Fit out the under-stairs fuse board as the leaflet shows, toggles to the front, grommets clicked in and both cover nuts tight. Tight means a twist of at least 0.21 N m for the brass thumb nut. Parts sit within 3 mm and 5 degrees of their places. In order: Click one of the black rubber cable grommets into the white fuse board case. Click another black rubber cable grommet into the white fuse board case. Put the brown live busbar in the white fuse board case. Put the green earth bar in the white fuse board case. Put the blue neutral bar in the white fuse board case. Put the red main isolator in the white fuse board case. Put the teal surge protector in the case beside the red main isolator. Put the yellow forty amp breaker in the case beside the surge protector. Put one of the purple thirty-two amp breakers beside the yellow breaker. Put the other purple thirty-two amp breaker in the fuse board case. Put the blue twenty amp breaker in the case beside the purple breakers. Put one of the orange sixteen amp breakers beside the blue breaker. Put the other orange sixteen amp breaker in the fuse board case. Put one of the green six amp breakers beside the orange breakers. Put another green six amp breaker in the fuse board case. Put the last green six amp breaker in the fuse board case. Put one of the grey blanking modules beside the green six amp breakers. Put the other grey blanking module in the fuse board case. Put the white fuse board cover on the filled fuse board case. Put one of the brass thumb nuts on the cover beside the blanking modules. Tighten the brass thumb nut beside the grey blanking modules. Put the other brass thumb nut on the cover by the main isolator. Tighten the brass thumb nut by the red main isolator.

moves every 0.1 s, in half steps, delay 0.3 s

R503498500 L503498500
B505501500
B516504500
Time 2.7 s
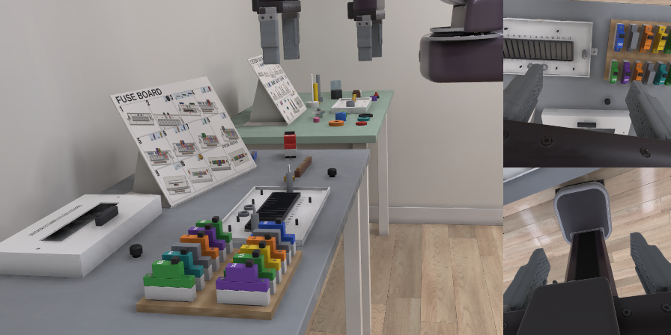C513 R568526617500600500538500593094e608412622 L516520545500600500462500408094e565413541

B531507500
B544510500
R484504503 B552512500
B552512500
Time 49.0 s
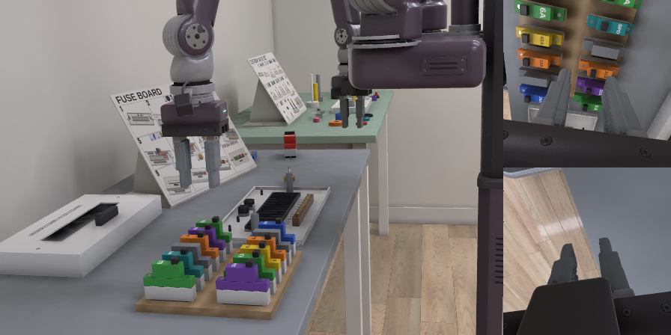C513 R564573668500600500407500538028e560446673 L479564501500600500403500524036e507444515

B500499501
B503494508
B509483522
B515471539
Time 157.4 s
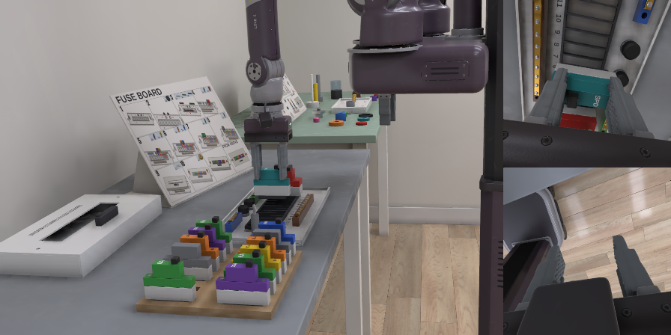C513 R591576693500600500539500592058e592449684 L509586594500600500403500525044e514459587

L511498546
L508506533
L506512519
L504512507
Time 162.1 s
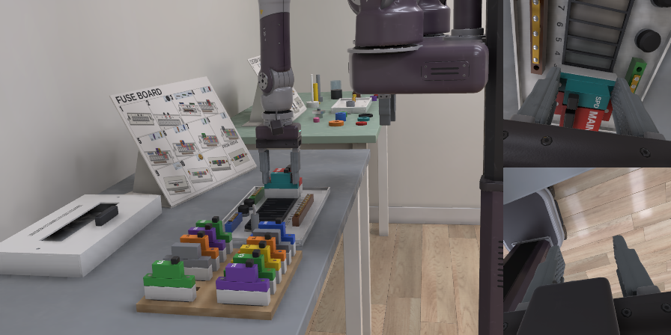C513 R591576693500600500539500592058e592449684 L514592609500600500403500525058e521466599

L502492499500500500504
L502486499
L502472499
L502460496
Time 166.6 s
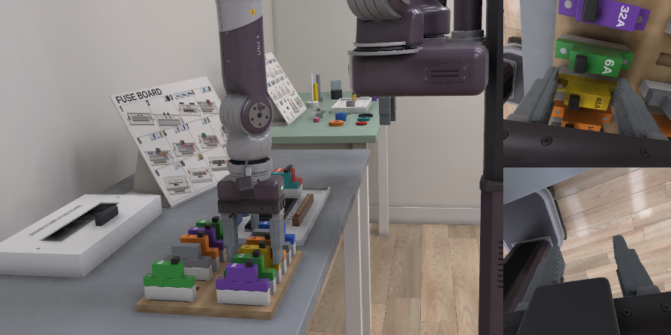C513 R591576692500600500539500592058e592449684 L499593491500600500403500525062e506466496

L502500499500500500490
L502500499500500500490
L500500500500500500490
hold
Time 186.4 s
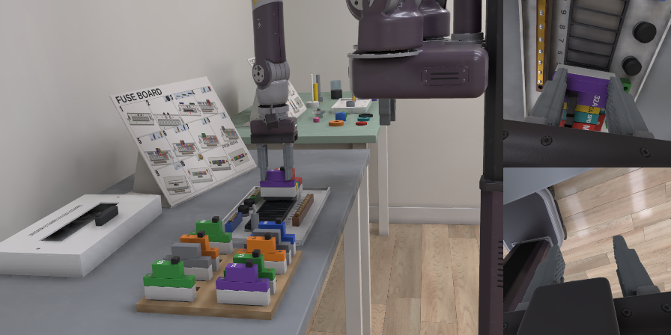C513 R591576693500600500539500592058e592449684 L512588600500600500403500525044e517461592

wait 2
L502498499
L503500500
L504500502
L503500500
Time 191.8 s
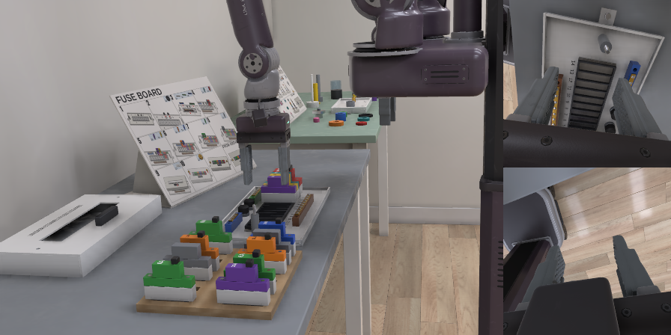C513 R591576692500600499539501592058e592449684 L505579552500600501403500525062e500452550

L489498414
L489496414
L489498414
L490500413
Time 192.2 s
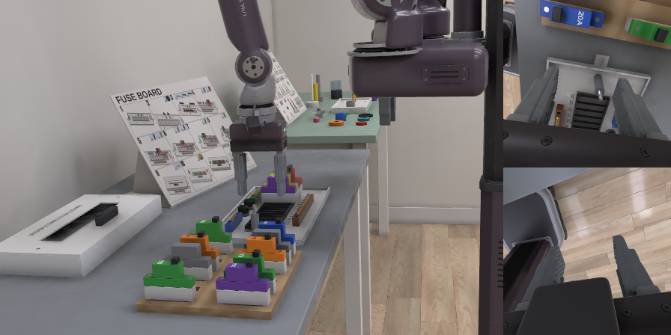C513 R591576692500600500539501592058e592449684 L503579536500600501403500525062e499452535

L490504416
L488504417
L488502417
L490500416
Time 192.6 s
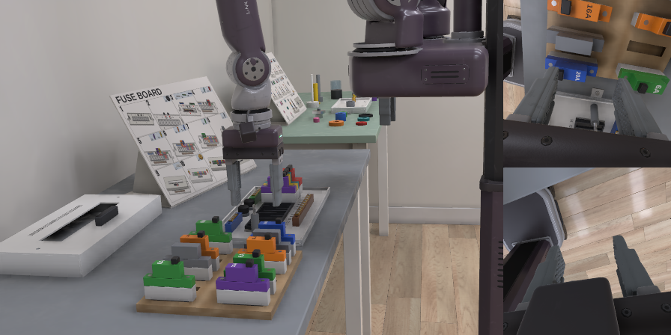C513 R591576692500600500539501592058e592449684 L501578518500600501403500525062e502451518

L491500417
L490498416
L487496413
L489498411
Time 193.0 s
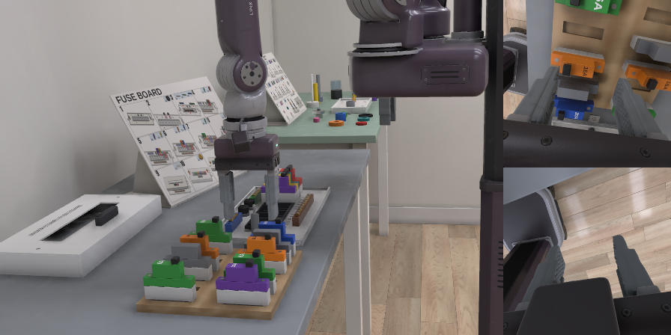C513 R591576692500600500539500592058e592449684 L498579501500600500403500525062e506452505

L492504412
L492512422
L496534447
L498554473
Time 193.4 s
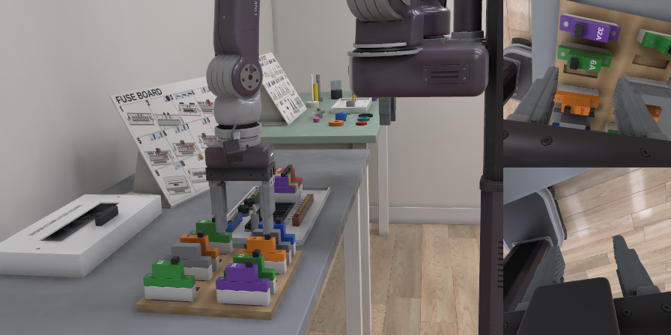C513 R591576692500600500539500592058e592449684 L496579483500600500403500525062e510454495

L498556491
L497546500
L498530501
L500518500
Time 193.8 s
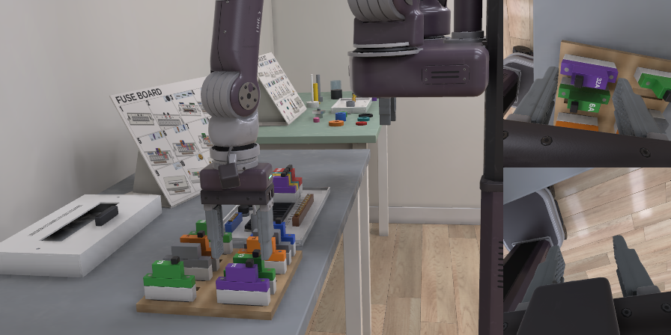C513 R591576692500600500539500592058e592449684 L495585472500600501403500525062e511462488

hold
hold
hold
L501500502
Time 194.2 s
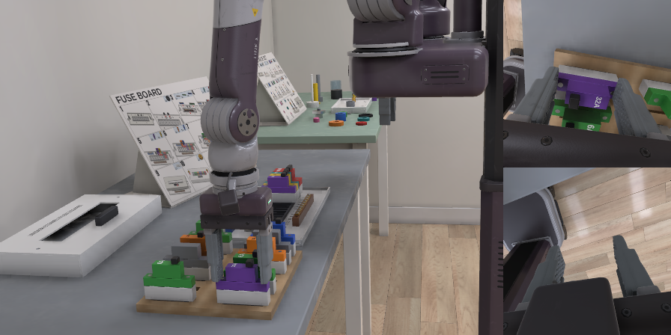C513 R591576692500600500539500592058e592449684 L494593472500600500403500525062e509469487

hold
L501500504
hold
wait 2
L500500500500500500460
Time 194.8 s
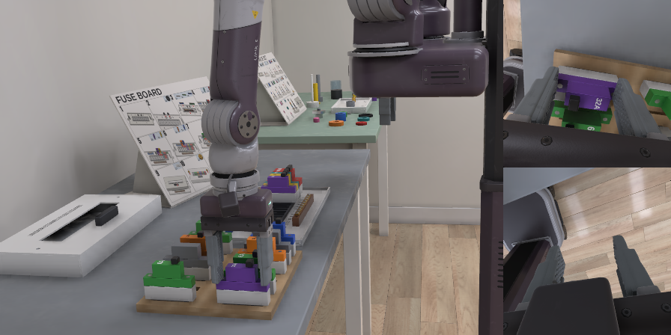C513 R591576692500600500539500592058e592449684 L494593472500600500403500525062e509469487

L500500500500500500460
L500498500500500500460
L500498500500500500490
L500498500500500500490
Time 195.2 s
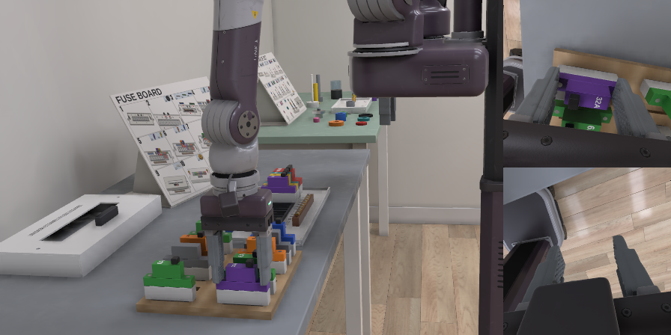C513 R591576692500600500539500592058e592449684 L494593472500600500403500525046e509469487

L500498500500500500490
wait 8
L502492499
L502488499
L500480500
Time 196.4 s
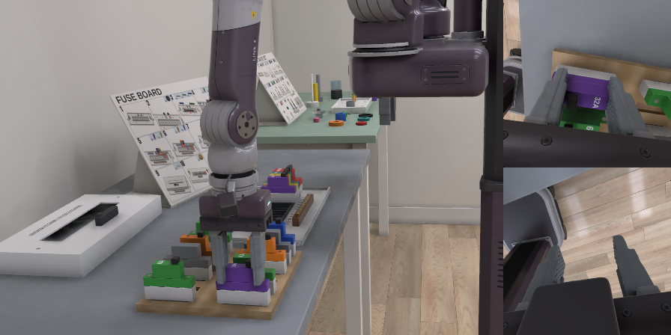C513 R591576692500600500539500592058e592449684 L494593472500600500403500525044e509469487

L500474500
L500462500
L503454500
L503446500
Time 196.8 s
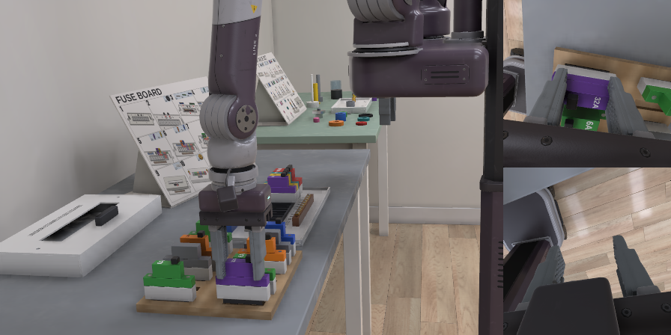C513 R591576692500600500539500592058e592449684 L494590472500600500403500525044e509467487

L501444502
L501444507
L502450514
L504468531
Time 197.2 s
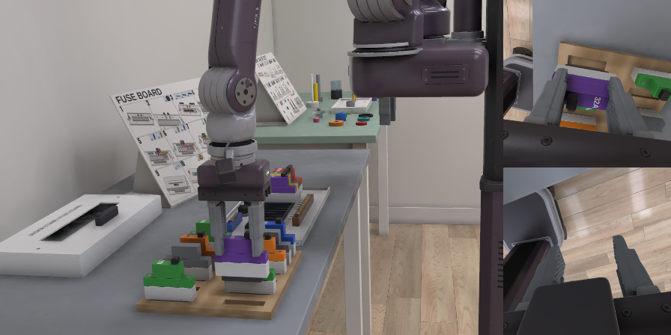C513 R591576692500600500539500592058e592449684 L494581472500600499403500525044e511459489

L504486547
L505496554
L505496554
L508498557
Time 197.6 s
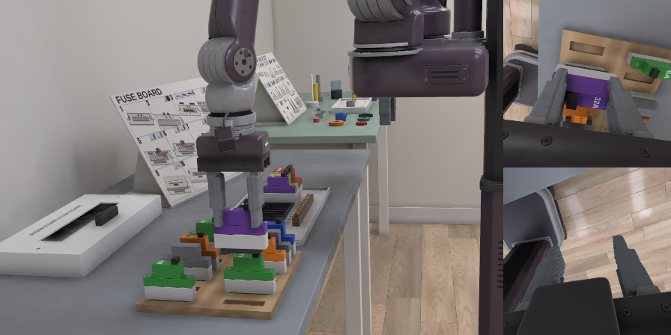C513 R591576692500600500539500592058e592449684 L494572476500600499403500525044e513451494

L508498557
L508500557
L505500557
L505500557
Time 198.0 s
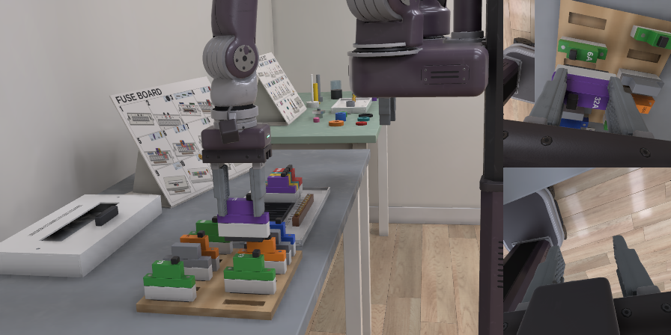C513 R591576692500600500539500592058e592449684 L495572488500600499403501525044e511448500

L506500559
L506498559
L505498557
L505498557
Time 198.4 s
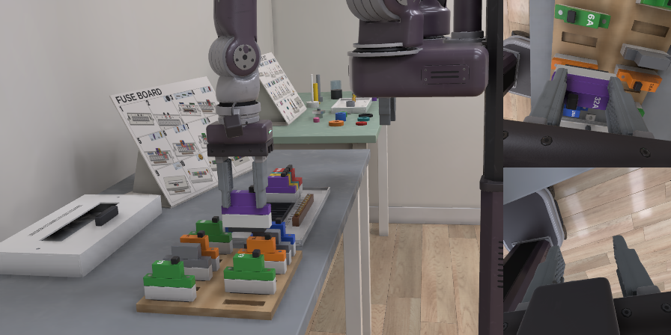C513 R591576692500600500539500592058e592449684 L496572500500600499403500525044e509447507

L506498556
L508498557e496498544
L506498556
L506498556
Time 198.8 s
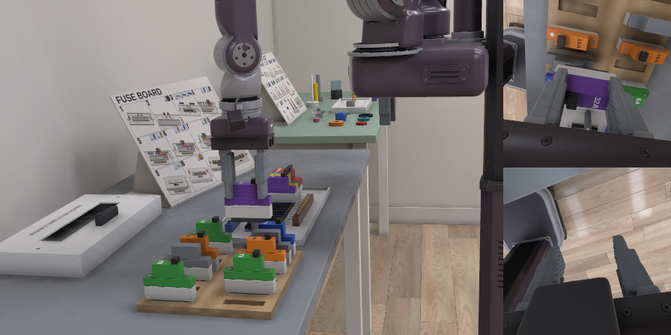C513 R591576692500600500539500592058e592449684 L497572514500600500403500525044e506446517

L505496554500500500500
L505498554
L505496554
L503496555
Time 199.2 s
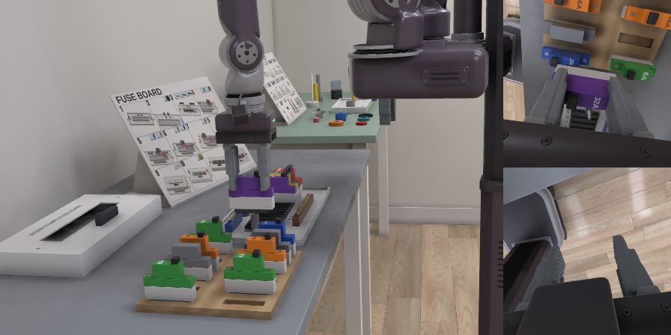C513 R591576692500600500539500592058e592449684 L498572525500600500403500525044e505445525

L505498554
L505500554
L503498555
L503498555
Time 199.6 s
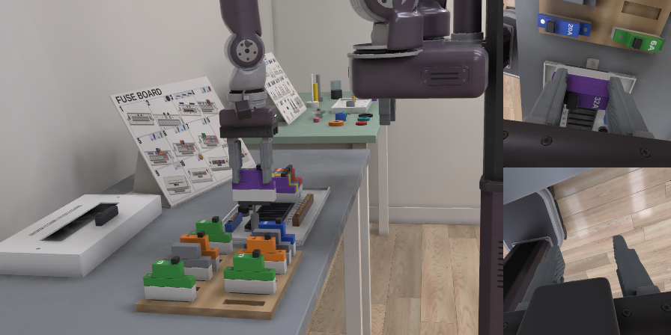C513 R591576692500600500539500592058e592449684 L500572538500600499403500525044e505445538

L503496555
L503498555
L504500553
L505504551
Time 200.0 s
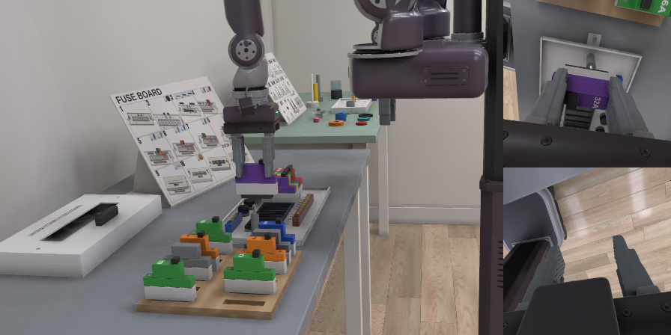C513 R591576692500600500539500592058e592449684 L501572548500600499403500525044e506445546

L508508552
L511512552
L509514553
L511514552
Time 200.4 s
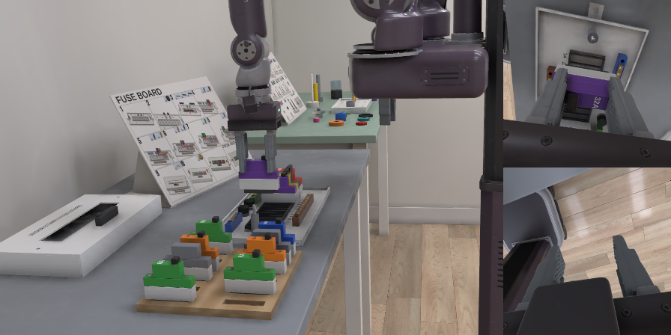C513 R591576692500600500539500592058e592449684 L502573560500600499403500525044e508446557

L511512552
L512510550
L512510550
L512512550
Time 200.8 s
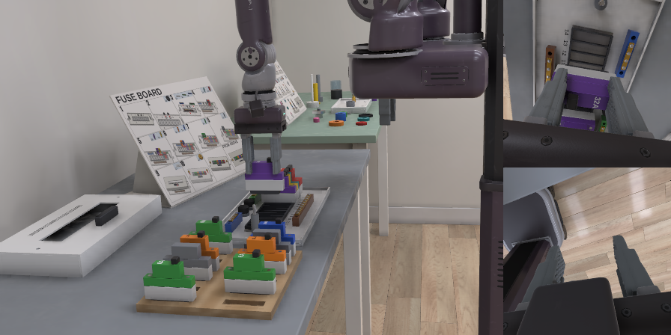C513 R591576692500600500539500592058e592449684 L505577571500600499403500525044e510450566

L511514549
L509514550
L509514550
L508516546
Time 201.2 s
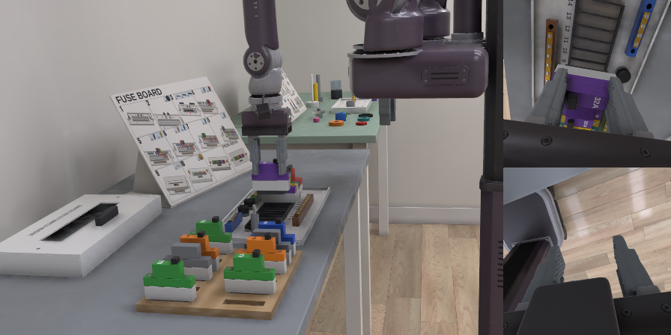C513 R591576693500600500539500592058e592449684 L508580583500600499403500525044e514454578

L506518540
L505520527
L502522514
L500516506
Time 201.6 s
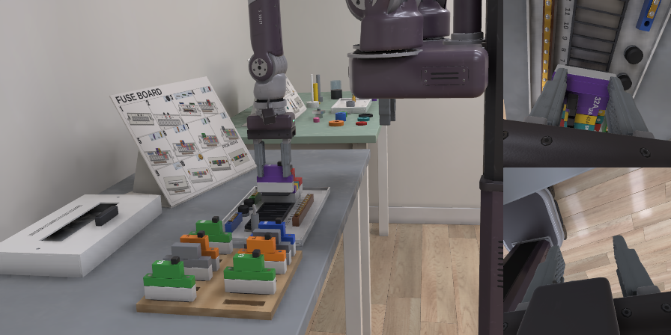C513 R591576693500600500539500592058e592449684 L510584592500600499403500525044e515457585

L498510501
hold
hold
L503498497
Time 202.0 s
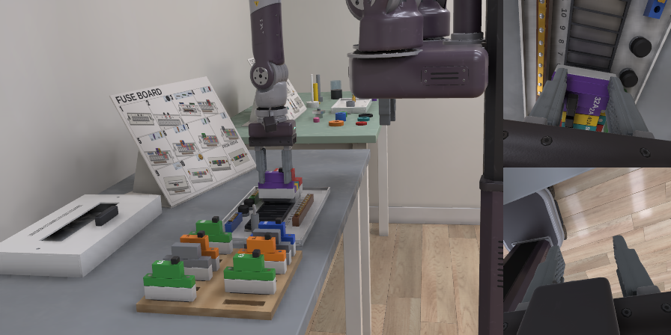C513 R591576692500600500539500592058e592449684 L510589595500600500403500525044e516462588

hold
hold
hold
hold
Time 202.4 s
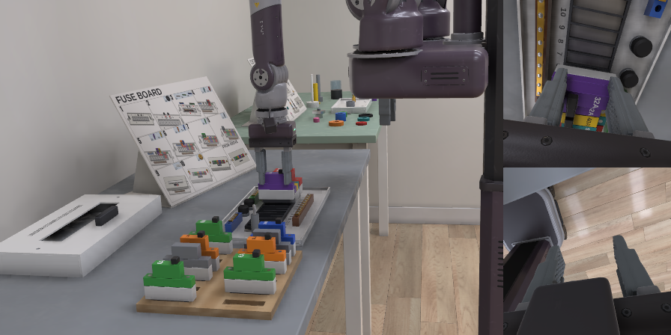C513 R591576693500600500539501592058e592449684 L511589595500600500403500525044e516462588

L500498497
L499498496
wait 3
L502500499
L503502503
L504504505
L503506503
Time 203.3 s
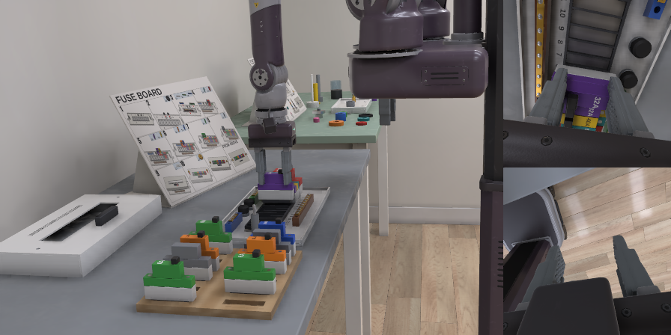C513 R591576692500600500539500592058e592449684 L510589595500600500403500525044e516462588

L501506502
L500504500
L499504498
L500504497
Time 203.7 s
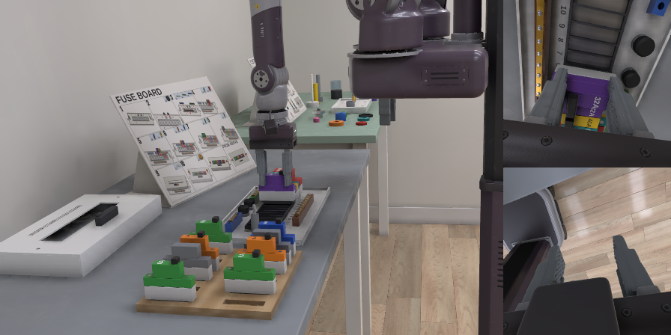C513 R591576693500600500539500592058e592449684 L511590596500600500403500525044e516463589

L500506497
L500506497
L502506499
L502504499
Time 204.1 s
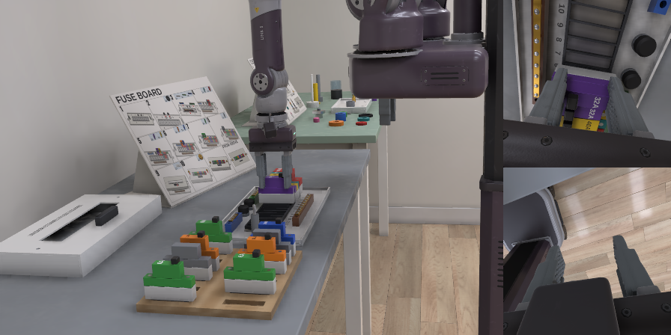C513 R591576693500600500539500592058e592449684 L511592596500600500403500525044e516465589

L502508499
L502510499
L502498499
hold
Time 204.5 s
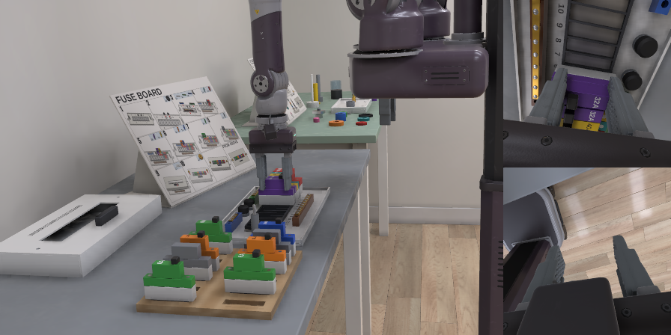C513 R591576692500600500539500592058e592449684 L511592596500600500403500525044e516466589

hold
hold
hold
hold
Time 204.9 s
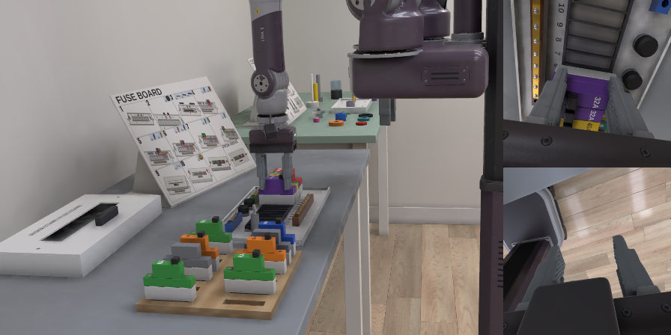C513 R591576693500600500539501592058e592449684 L511592596500600500403500525044e516466589

L500496497500500500514
L500494497
L502494496
L502494499
hold
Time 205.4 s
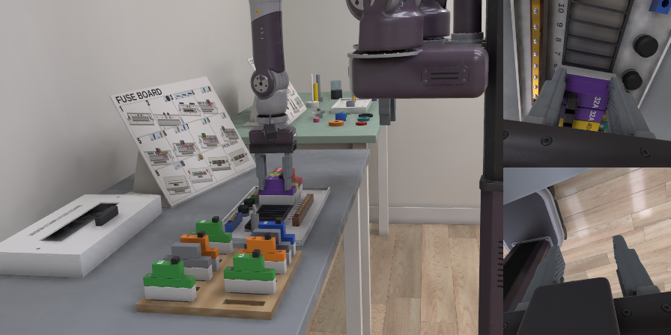C513 R591576692500600500539500592058e592449684 L510592596500600500403500525059e516465589

hold
L502500496
hold
hold
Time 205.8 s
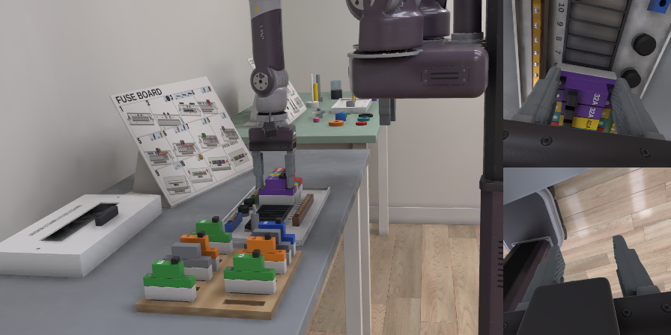C513 R591576693500600500539500592058e592449684 L511591596500600500403500525058e516464589

hold
L500494497500500500504
L500486497
L503476497
L502466496
L501452492
L500446479
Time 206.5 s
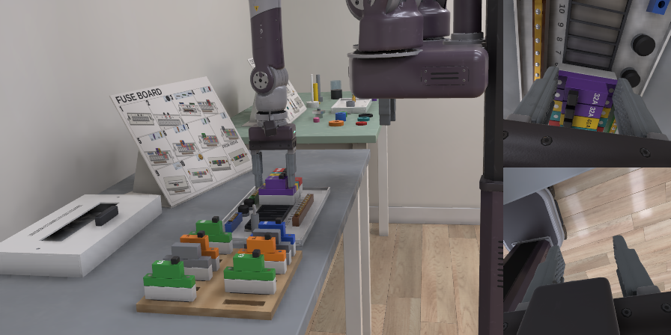C513 R591576693500600500539500592058e592449684 L510590596500600500403500525062e516463590

L499462456
L499486432
L497498420
L497500418
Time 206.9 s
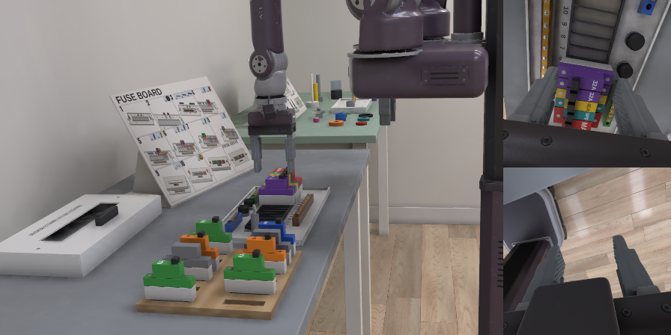C513 R591576693500600500539501592058e592449684 L510581594500600500403500525062e516454587

L500500418
L500498418
L498498419
L495500419
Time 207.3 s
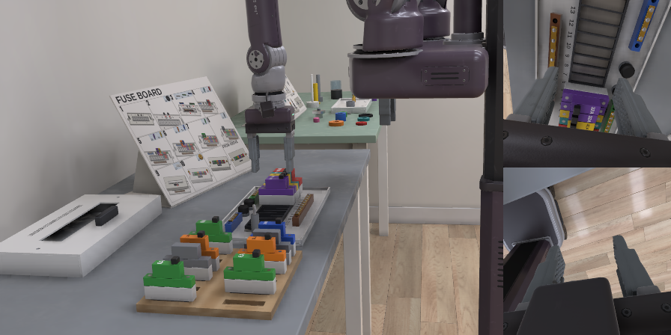C513 R591576692500600500539501592058e592449684 L509579580500600500403500525062e513452577

L497502420
L498502419
L495500419
L495498419
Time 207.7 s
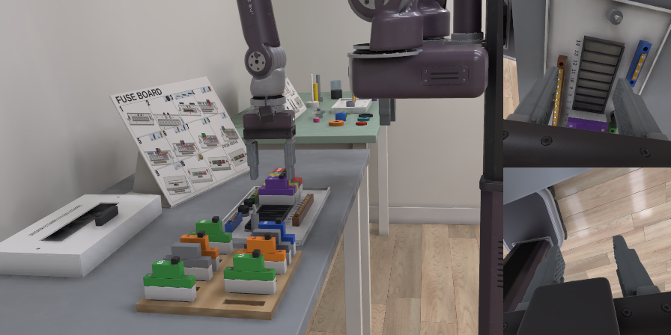C513 R591576692500600499539501592058e592449684 L509579563500600500403500525062e506452564

L497498420
L498500419
L497500418
L497500418
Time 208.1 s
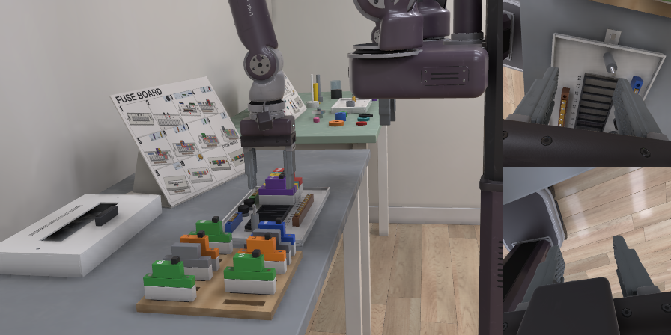C513 R591576692500600499539501592058e592449684 L508579547500600501403500525062e502452547

L495506422
L496516429
L497536454
L500552479
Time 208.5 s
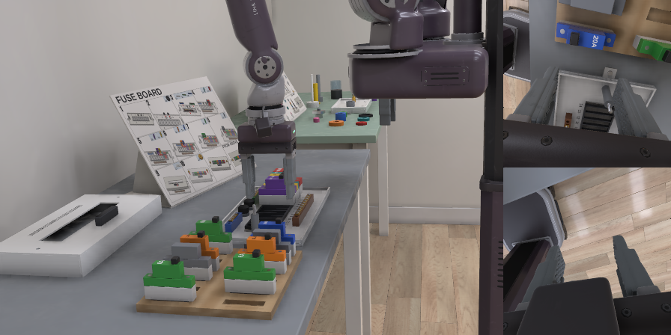C513 R591576692500600500539501592058e592449684 L507579530500600501403500525062e502452528

L500552494
L500542500
L501528502
L503516500
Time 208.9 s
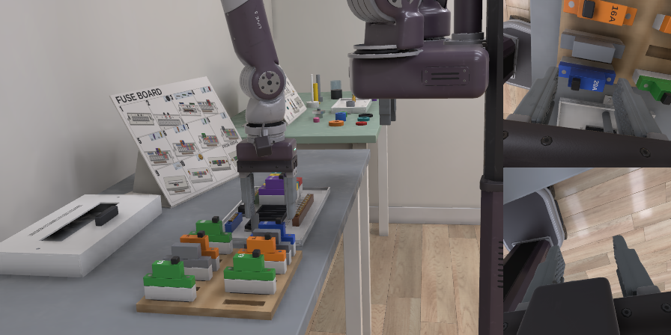C513 R591576692500600500539500592058e592449684 L506587520500600500403500525062e500462517

L502506499
Le572500522
hold
hold
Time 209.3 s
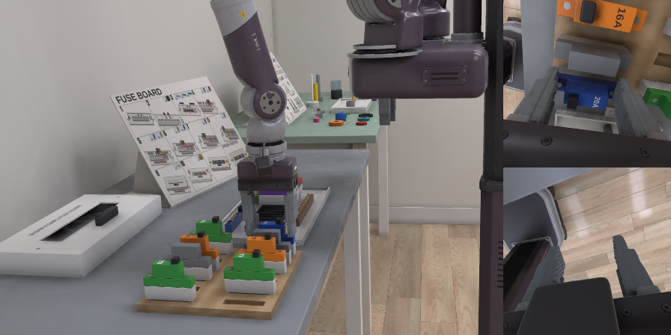C513 R591576692500600500539500592058e592449684 L506593520500600500403500525062e498466517

hold
L501500502
Le575498525
hold
Le575496522
Le575496522
Le575494522
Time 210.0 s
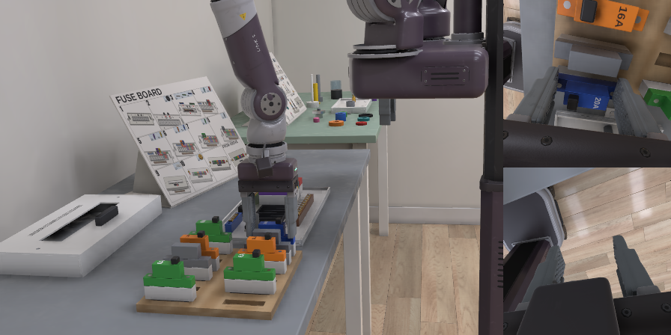C513 R591576692500600500539500592058e592449684 L506593520500600500403500525062e498466517

Le575494522
Le575494522
Le575494522
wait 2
L502500499501500502460
L502500499501500502460
L502498499500500500460
L502498499500500500490
L500500500500500500490
L500500500500500500490
hold
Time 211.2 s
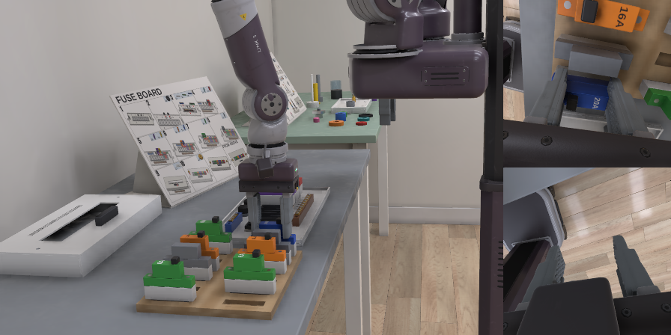C513 R591576692500600500539500592058e592449684 L506593520500600500403500525044e498466517

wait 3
L503496500
L503490500
L503482500
L501474502
